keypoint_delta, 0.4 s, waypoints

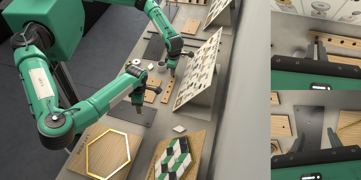R -58 845 607, 0 100 0, -17 0 -99, 60. L 128 928 888, 0 100 0, -37 0 -93, 9. Base. Camera 975, -7 77 64, 100 10 0

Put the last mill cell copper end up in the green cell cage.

L491451500504500508497500491 B500500500
